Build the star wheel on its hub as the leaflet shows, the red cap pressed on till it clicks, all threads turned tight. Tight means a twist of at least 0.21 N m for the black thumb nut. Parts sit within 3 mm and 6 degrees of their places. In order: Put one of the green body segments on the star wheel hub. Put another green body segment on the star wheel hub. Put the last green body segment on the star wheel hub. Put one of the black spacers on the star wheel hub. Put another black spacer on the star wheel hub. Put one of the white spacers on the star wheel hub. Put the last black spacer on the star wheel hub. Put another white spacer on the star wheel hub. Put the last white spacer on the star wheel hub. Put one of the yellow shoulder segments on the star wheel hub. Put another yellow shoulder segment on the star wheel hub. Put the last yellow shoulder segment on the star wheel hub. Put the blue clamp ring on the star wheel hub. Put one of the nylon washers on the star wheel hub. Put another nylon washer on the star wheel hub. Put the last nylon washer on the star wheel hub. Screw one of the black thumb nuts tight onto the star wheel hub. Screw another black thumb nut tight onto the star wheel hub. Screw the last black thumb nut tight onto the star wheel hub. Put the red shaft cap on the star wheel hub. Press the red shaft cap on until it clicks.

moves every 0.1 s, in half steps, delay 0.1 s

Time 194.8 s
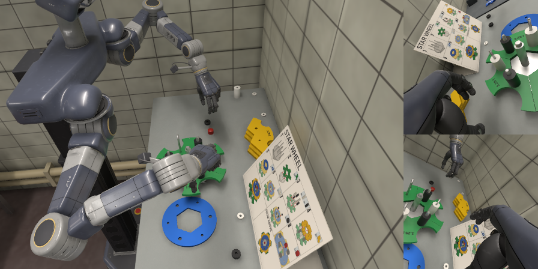C544 R485665381509598520541479589096t515488623i524606624m506606626r490540566l479539560e405651326 L489693490500600499447501585050t514486624i524421625m506421625r490460566l479461559e431625574

L543524594500484500500
L543524594501484502500
L543522594502482499500
L542522592502482499500e485524503
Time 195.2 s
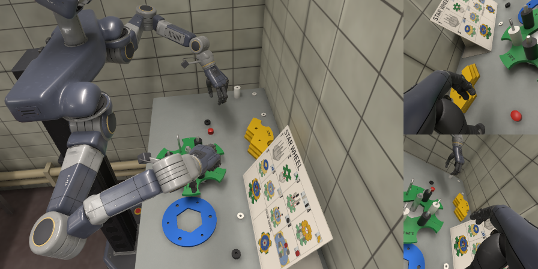C544 R485665381509598520541479589096t515488623i524606624m506606626r490540566l479539560e405651327 L499698511499600499437500578050t514486624i524421625m506421625r490460566l479461559e423632577

L542522592500484500500e496518501
L543520594500484500500
L543522594502482499500
L542524592502482499500e511524495
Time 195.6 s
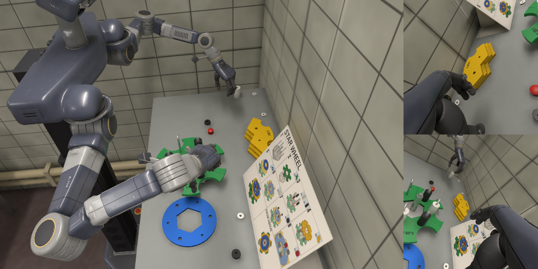C544 R485665381509598519541479589096t515488623i524606624m506606626r490540566l479539560e405651326 L509703532500600499428500569050t514486624i524421625m506421625r490460566l479461559e420637577

L542524592502484499500e517522493
L542524592500484500500e528522491
L542522592500484500500e531522489
L542522590502484499500e532520486
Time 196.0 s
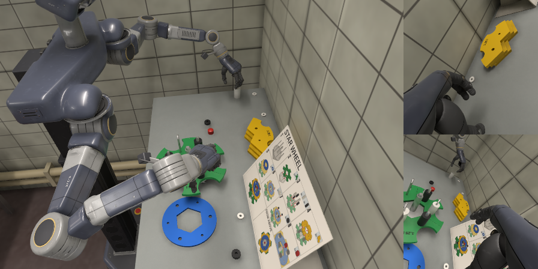C544 R485665381509598519541479589096t515488623i524606624m506606626r490540566l479539560e405651327 L518709552500600499419500559050t514486624i524421625m506421625r490460566l479461559e423643576

L537526581502482499500e538522485
L530530567502482499500e535522484
L517534541502488499500e524520486
L505534516502494499500
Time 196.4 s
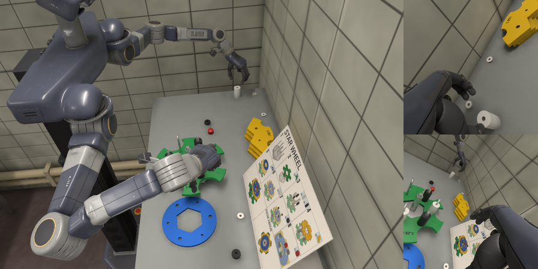C544 R485665381509598519541479589096t515488623i524606624m506606626r490540566l479539560e405651327 L526715570500600499413500549050t514486624i524421625m506421625r490460566l479461559e431648573

L499520503
L497506499
hold
L497498499
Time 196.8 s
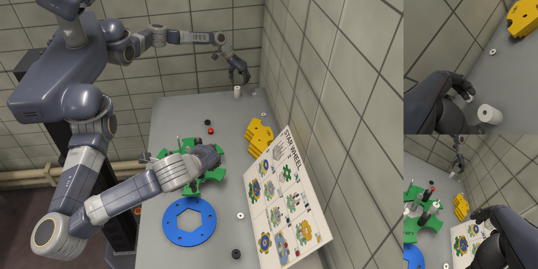C544 R485665381509598519541479589096t515488623i524606624m506606626r490540566l479539560e405651327 L527720572500600500411500546050t514486624i524421625m506421625r490460566l479461559e432650572

hold
hold
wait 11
L493516497t501495500i500505500m500505500
L491532494
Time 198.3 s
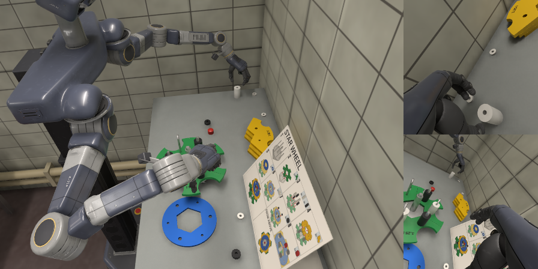C544 R485665381509598519541479589096t515488623i524606624m506606626r490540566l479539560e405651327 L527720572500600500411500546050t514486624i524421625m506421625r490460566l479461559e432650572

L492538496500498500500t500495500m500505500
L494536499t500496500i500504500m500505500
L496530498t500496500m500505500
L498522497i500504500m500505500
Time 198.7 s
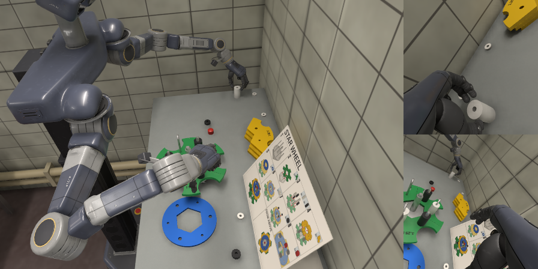C544 R485665381509598519541479589096t515488623i524606624m506606626r490540566l479539560e405651327 L526729571500600500411500546038t515480624i524427625m506428625r490460566l479461559e432655570

L499510498t500496500i500503500m500505500
L497502499t500496500i500504500m500505500
Lt500496500m500505500
Lt500501500i500503501m500499500
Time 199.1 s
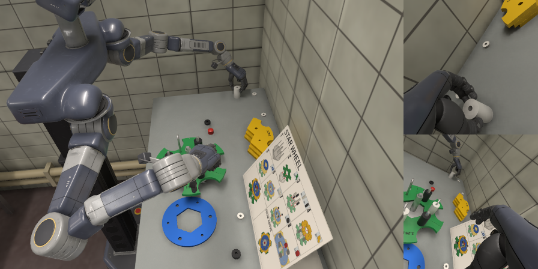C544 R485665381509598519541479589096t515488623i524606624m506606626r490540566l479539560e405651327 L526731571500600500411500546029t515476624i524431625m506433625r490460566l479461559e432657569

Li500503501m500499500
Li500504500
Li499506500
Lt500498500i499502500m500501500
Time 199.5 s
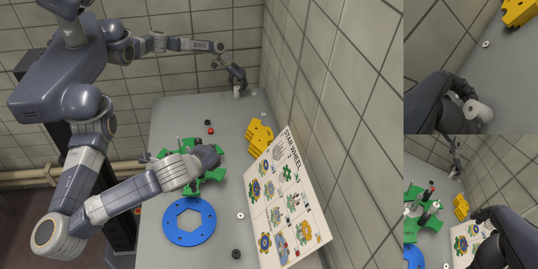C544 R485665381509598519541479589096t515488623i524606624m506606626r490540566l479539560e405651327 L526731571500600500411500546029t515478624i524435626m506432626r490460566l479461559e432657569

L498494501t500491499i499504499m500504499r500500499l500499499
L498488501t501488498i499504498m500505498r500500497l501500497
L499478498l501499497e502482506
L496466493500502500500t501489497i499506498m500505498r500500497
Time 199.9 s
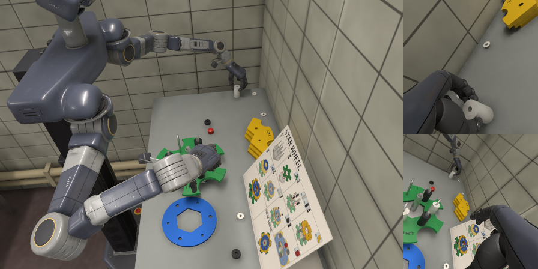C544 R485665381509598519541479589096t515488623i524606624m506606626r490540566l479539560e405651327 L526729571500600500411500546026t515476624i524436625m506434625r490460564l479461557e432657570

L481456472500510500500t501487497i499507498m500506498r500500497l501500498
L465450447500518500500t501485496i499508497m500507497r500500497l500500498
L453454428500522500500t501483495i499509497m499508497r500500497l500500498e457468521
L445462416500522500500t501481495i499510497m499509497r500500497l500500498
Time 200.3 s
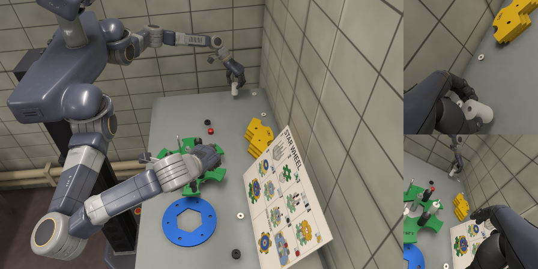C544 R485665381509598519541479589096t515488623i524606624m506606626r490540566l479539560e405651327 L521720563500600500416500554025t515475624i524436625m507434625r490460560l479460555e427651573

L445466412500522500500t502480494l500499498
L445464412498522501500r500499498l500499498e469476511
L445466412498522501500e475474509
L445466412498524501500e483476507
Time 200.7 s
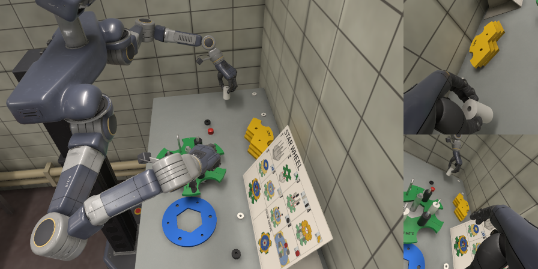C544 R485665381509598519541479589096t515488623i524606624m506606626r490540566l479539560e405651326 L510712544500600500426500567024t515474624i524436625m506434625r491460558l479459552e419645576

L445466412498524501500t501481495i498510497m500510496r499499499l500499499e489476505
L443466413500522500500
L443466413500522500500
L445464412498522501500r500499499e506474501
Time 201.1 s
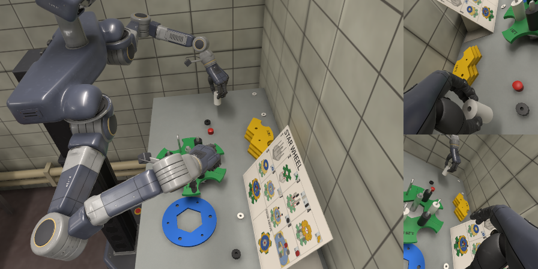C544 R485665381509598519541479589096t515488623i524606624m506606626r490540566l479539560e405651326 L497705525500600501438500579024t515475624i524437625m506434625r490459557l478458551e415639578

L446466414498522501500e510476501
L445466412498522501500e514478500
L445466412500522500500e525474498
L445466412500524500500e534476494
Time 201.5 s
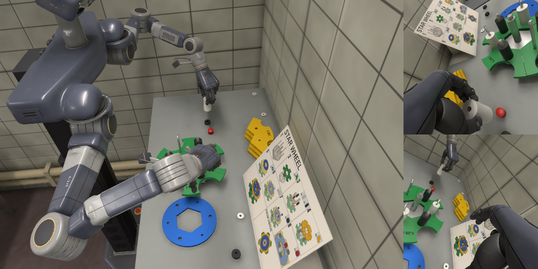C544 R485665381509598519541479589096t515488623i524606624m506606626r490540566l479539560e405651327 L486698506500600500452500588024t515475624i524437625m506434625r490458556l478458551e416634578

L445466412498524501500e542478491
L444466415498522501500e547478488
L444466415500522500500e557474484
L443466413500522500500e567472478
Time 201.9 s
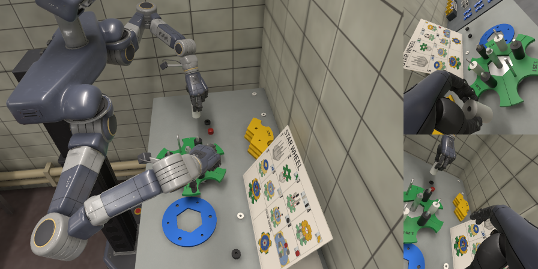C544 R485665381509598519541479589096t515488623i524606624m506606626r490540566l479539560e406651326 L474691486500600501468499595024t515475624i524437625m506434625r490458556l478458551e425628576

L445466412497522499500e573470469
L446468414498522501500
L448474421498522501500
L456486433498522501500
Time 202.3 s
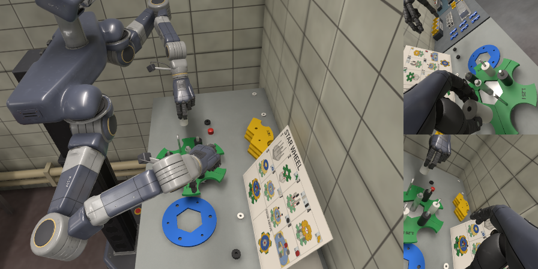C544 R485665381509598519541479589096t515488623i524606624m506606626r490540566l479539560e406651326 L462684467500600500485499599024t515475624i524437625m506434625r490458556l478458551e441621569

L471508459500516500500
L487524484499508498500e524504482
L494520499
L497508502
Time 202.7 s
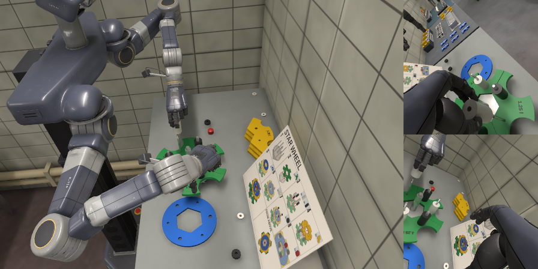C544 R485666381509598520541479589096t515488623i524606624m506606626r490540566l479539560e405651326 L457686459500600500495500600024t515475624i524437625m506434625r490458556l478458551e453621562

hold
hold
hold
hold
hold
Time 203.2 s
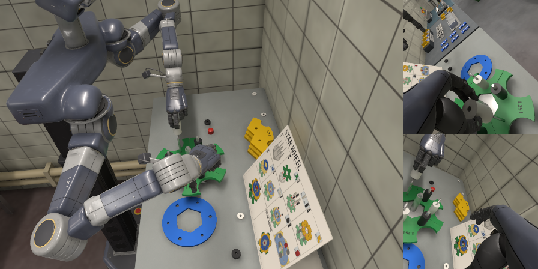C544 R485665381509598520541479589096t515488623i524606624m506606626r490540566l479539560e405651326 L457687459500600500495500600024t515475624i524437625m506434625r490458556l478458551e453621562

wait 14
L497500502
L494508502501500497500
L493518500499500496500
L493518500
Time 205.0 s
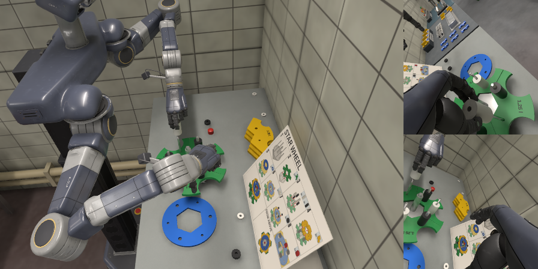C544 R485665381509598520541479589096t515488623i524606624m506606626r490540566l479539560e405651326 L457688459501600500495500600024t515475624i524437625m506434625r490458556l478458551e453621562

L496514501
L497514502499500498500
L497514502
hold
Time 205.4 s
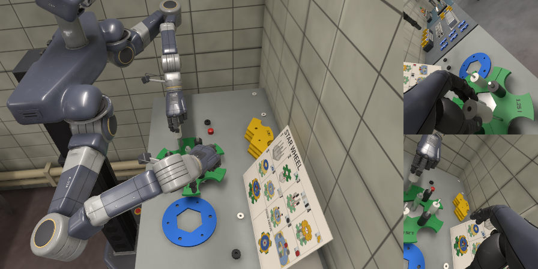C544 R485665381509598520541479589096t515488623i524606624m506606626r490540566l479539560e405651326 L457692459502600499495501600024t515475624i524437625m506434625r490458556l478458551e453623561

hold
hold
L498500501
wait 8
L498518501
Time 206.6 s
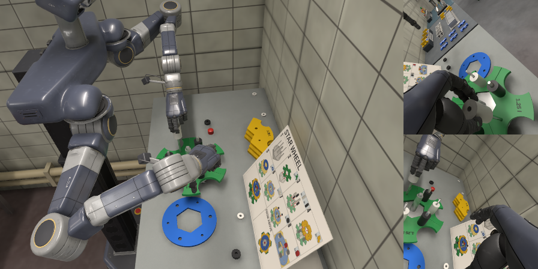C544 R485665381509598520541479589096t515488623i524606624m506606626r490540566l479539560e405651326 L457692459502600499495501600024t515475624i524437625m506434625r490458556l478458551e454624561

L498540501
L498556501e511530495
L497564502
L498560501
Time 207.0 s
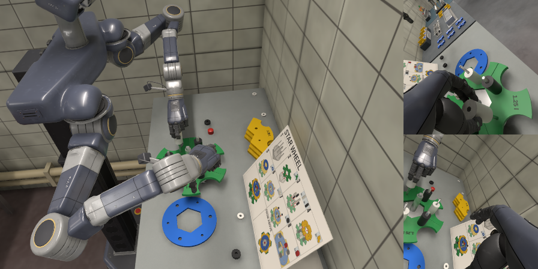C544 R485665381509598520541479589096t515488623i524606624m506606626r490540566l479539560e405651326 L457702459502600499495501600024t515475624i524437625m506434625r490458556l478458551e455628561

L498552501
L498540501
L499530503
L497520502
